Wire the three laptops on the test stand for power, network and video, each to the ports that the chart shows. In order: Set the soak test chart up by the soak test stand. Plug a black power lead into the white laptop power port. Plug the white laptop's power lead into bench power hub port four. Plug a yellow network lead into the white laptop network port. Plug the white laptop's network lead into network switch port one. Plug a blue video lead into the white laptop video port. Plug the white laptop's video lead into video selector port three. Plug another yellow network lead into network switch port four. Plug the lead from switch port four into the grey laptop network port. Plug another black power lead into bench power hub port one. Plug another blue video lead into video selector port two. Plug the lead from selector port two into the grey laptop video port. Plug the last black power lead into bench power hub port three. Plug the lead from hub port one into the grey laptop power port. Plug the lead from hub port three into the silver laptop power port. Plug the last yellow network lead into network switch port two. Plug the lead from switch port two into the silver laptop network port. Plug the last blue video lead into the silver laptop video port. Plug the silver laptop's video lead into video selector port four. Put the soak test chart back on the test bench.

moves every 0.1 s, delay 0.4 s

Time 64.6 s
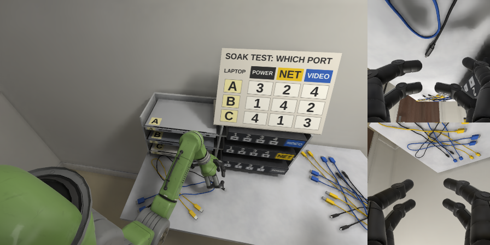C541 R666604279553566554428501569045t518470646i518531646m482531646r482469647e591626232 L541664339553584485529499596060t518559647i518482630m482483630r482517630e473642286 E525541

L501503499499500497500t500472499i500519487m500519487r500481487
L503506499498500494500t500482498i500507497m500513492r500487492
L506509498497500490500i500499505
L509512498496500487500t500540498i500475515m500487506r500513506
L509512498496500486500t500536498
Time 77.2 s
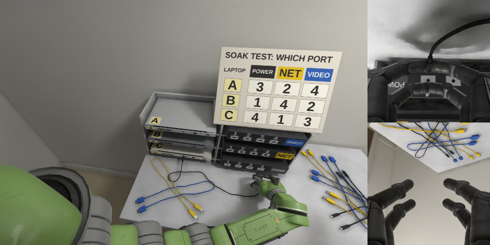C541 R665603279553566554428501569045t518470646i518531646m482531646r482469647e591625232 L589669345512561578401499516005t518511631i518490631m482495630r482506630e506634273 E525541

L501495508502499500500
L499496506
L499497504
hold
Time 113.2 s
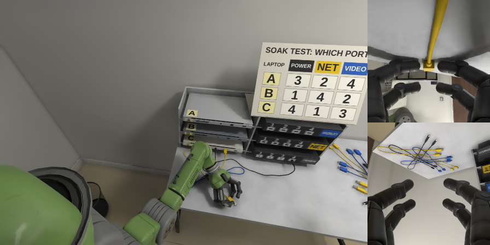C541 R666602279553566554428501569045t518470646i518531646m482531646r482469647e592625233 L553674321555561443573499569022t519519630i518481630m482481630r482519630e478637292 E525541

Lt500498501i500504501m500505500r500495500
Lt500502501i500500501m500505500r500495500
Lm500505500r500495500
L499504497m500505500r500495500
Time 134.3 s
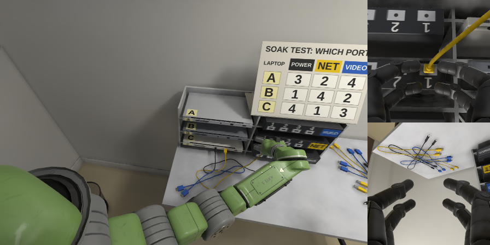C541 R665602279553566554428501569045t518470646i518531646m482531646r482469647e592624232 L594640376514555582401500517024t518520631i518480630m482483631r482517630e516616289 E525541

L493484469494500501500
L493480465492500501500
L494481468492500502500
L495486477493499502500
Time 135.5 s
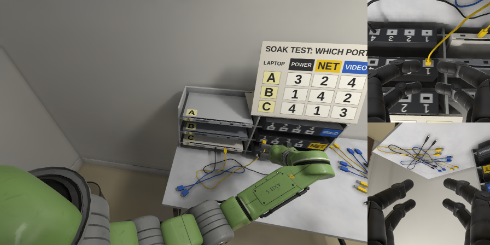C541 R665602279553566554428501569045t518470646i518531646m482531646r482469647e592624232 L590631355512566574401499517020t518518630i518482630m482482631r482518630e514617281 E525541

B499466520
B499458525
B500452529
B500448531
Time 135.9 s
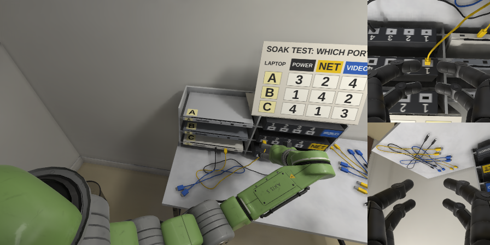C541 R666601279553566554428501569045t518470646i518531646m482531646r482469647e594624232 L590631355513566574401500517020t518518630i518482630m482482631r482518630e516617281 E525541

B500446533
B499445533
B499447532
B500450530
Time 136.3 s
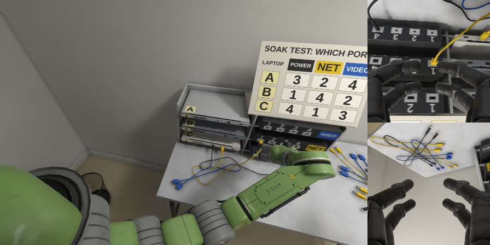C541 R666601279553566554428501570045t518470646i518531646m482531646r482469647e595624232 L590631355512566574401499517020t518518630i518482630m482482631r482518630e517617280 E525541

B500455527
B499462523
B499471518
B500480512
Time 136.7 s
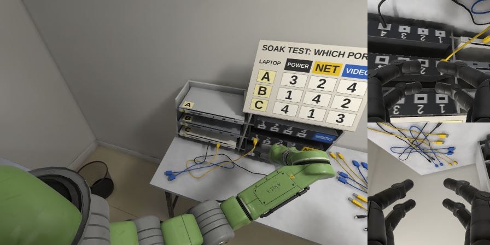C541 R665602279553566554428501569045t518470646i518531646m482531646r482469647e594624232 L590631355512566574401499517020t518518630i518482630m482482631r482518630e516617280 E525541

B500490506
hold
hold
hold
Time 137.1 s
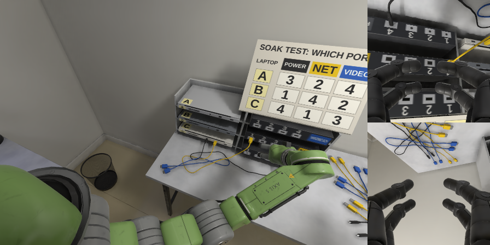C541 R664602279552566554428501569045t518470646i518531646m482531646r482469647e590624233 L589631356512566574401499517020t518518630i518482630m482482631r482518630e513617282 E525541

hold
hold
L491498501500496500500t500504500i500496500m500496500r500505500
L478496504501490499500t500510501i500490500m500490500r500510500
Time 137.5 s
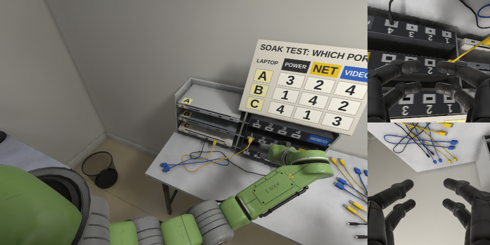C541 R665601279553566554428501569045t518470646i518531646m482531646r482469647e592624232 L590631356512566574401499517020t518518630i518482630m482482631r482518630e514617281 E525541

L462494506502482498500t500514502i500486502m500485502r500515502
L449492508502475497500t500514507i500483509m500483509r500517509
L441490509503471497500t500515514i500486514m500486514r500514514
L439490510503469498500t501515513i500483512m500483512r500517512
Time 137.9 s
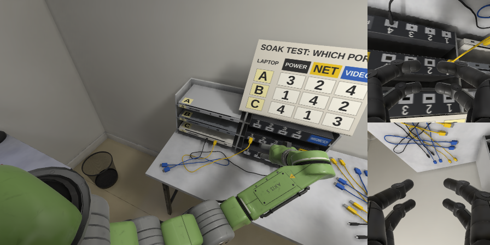C541 R665602279553566554428501569045t518470646i518531646m482531646r482469647e592624232 L589631356511566574401499515022t518519630i518481630m482481631r482519630e514617282 E525541

L438493512503468498500t501516507i500482507m500482507r500517507
L440497513502468498500t500516502i500482502m500482502r500518502
L441506515499469498500t500519500i500482500m500482500r500518500
L442514518497470497500t500518500i500483500m500483500r500518500
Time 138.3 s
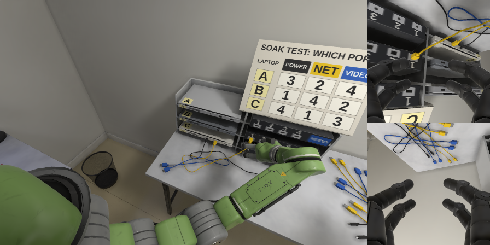C541 R665601279553566554428501569045t518470646i518531646m482531646r482469647e592624232 L569628359489564576402504483060t518537639i518462640m482462640r482538640e510619282 E525541

L443522521497471495500t500515500i500487500m500487500r500513500
L443526523497471494500r500507500
L443527523497471493500
L444525522498472492500
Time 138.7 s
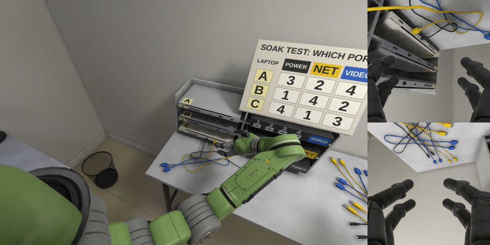C541 R665602279553566554428501569045t518470646i518531646m482531646r482469647e592624232 L542627364459564565419508442104t518560647i518439647m482439647r482561647e506618287 E525541

L445525521498473492500t500499500
L445526521499473492500
L447524519500474493500
L452522516501476493500
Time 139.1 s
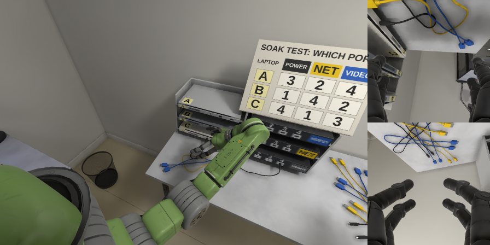C541 R665602279553566554428501569045t518470646i518531646m482531646r482469647e592624232 L517638372442570541452510413126t518575647i518426646m482426647r482574646e500616296 E525541

L463515512502482495500
L476510507501489497500
L488504503501495498500
hold
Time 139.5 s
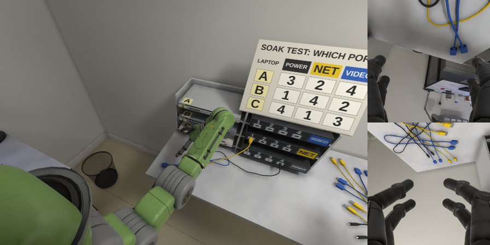C541 R665601279553566554428501569045t518470646i518531646m482531646r482469647e592624232 L494650380439578515491512401126t518574647i518426646m482426647r482574646e491613307 E525541

hold
hold
hold
hold
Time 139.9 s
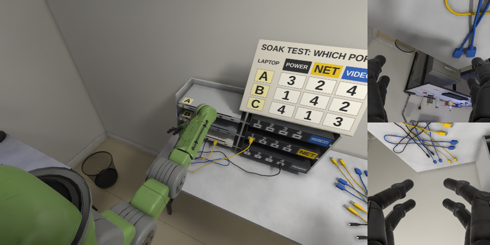C541 R665601278553566554428501569045t518470646i518531646m482531646r482469647e592624232 L484655383441581504511513401126t518574647i518426646m482426647r482574646e486612312 E525541

L493503498500497502500
L486505496499492504500
L479508494499487506500
Re501500501 L474510492499484507500e496487512
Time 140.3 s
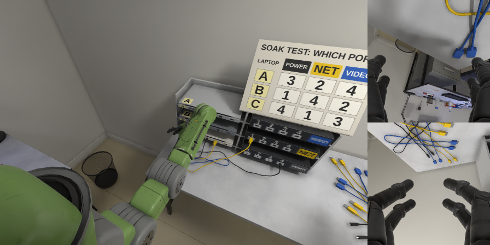C541 R665602279553566554428501569045t518470646i518531646m482531646r482469647e592624232 L483655383441581505511514402126t518574647i518426646m482426647r482574646e486612312 E525541

L471512491498483508500
L472511493497484507500
L480512494498489505500
L489511496499493503500e498501509
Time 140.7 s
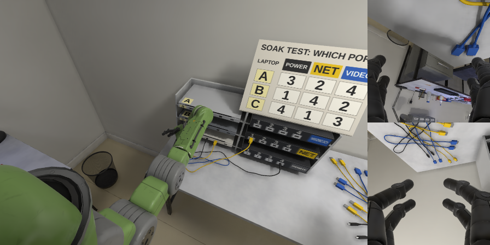C541 R665601279553566554428501569045t518470646i518531646m482531646r482469647e592624232 L478657382437578497521513403126t518574647i518426646m482426647r482574646e485611314 E525541

L496512497
L499511499
L500508499
L500506499
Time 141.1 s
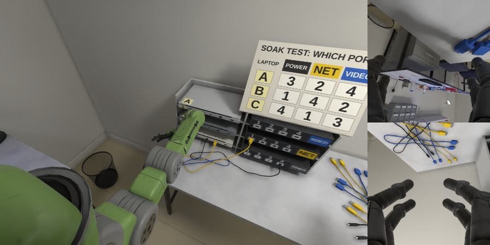C541 R665602278553566554428501569045t518470646i518531646m482531646r482469647e592624232 L468663378432570479541513410126t518574647i518426646m482426647r482574646e483606320 E525541

hold
L499504497
L501504493t502501500
L504504488
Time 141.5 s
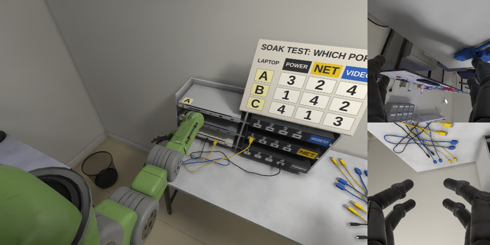C541 R665601278553566554428501569045t518470646i518531646m482531646r482469647e593624232 L467666378432570478543513411126t517574647i518426646m482426647r482574646e483607322 E525541

L505503485t503502499
L504503484
L505503485t504503499
L505501487
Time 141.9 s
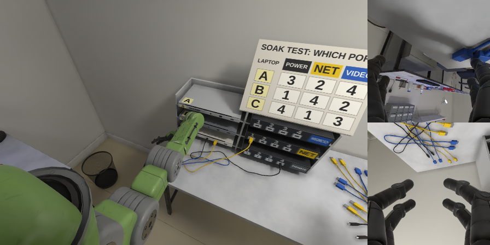C541 R665601279553566554428501569045t518470646i518531646m482531646r482469647e593624232 L468666377432570477543512410126t516572647i518426646m482426647r482574646e483607322 E525541

L502499491
L500493496
L500487498500500499500t499499500
L502485495500501498500t498498500
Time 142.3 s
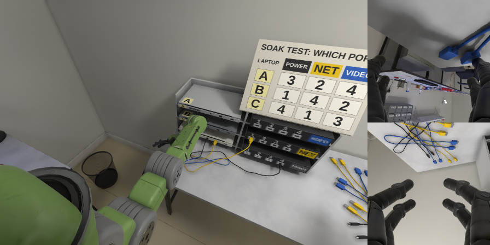C541 R665601279553566554428501569045t518470646i518531646m482531646r482469647e593624232 L471667371432570478543513410126t519575646i518426646m482426647r482574646e484608317 E525541

L507488489499503496500
L512493483499504494500
L516497478498505492500
L518498476498506491500e497501478
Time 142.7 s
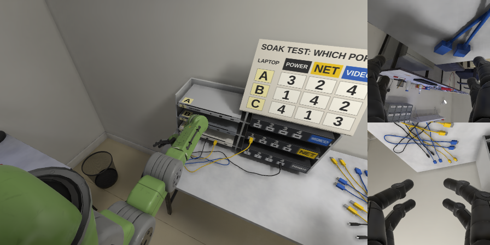C541 R665601278553566554428501569045t518470646i518531646m482531646r482469647e593624232 L471663369432570478542513410126t520575646i518426646m482426647r482574646e483607314 E525541

L519499476497506490500e497502479
L518501477497505491500
L514501482497503493500
L510501488498502495500
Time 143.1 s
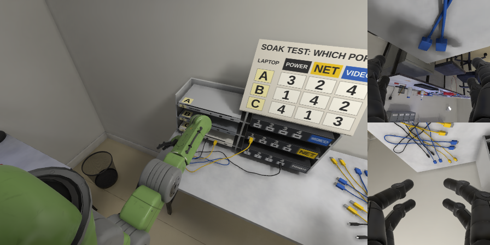C541 R665601279553566554428501569045t518470646i518531646m482531646r482469647e593624232 L477661362438577482537508407126t518574646i518426646m482426647r482574646e482606307 E525541

L505500495499501497500
hold
hold
hold
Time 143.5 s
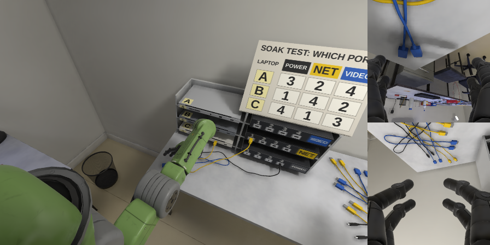C541 R665602279553566554428501569045t518470646i518531646m482531646r482469647e592624232 L484662355446582484531501405126t518574646i518426646m482426647r482574646e481607298 E525541

L498498507501501500500
L497496516502503501500
L496493530504506502500
L495490543505508503500e508503523
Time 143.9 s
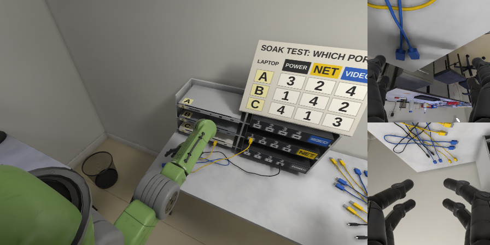C541 R665602279553566554428501569045t518470646i518531646m482531646r482469647e592624232 L486662353448584483530500405126t518574646i518426646m482426647r482574646e481606297 E525541

L494487549506508503500
Re500500501 L494487548507508503500e507498524
L495490537506507502500
L496493524504505501500
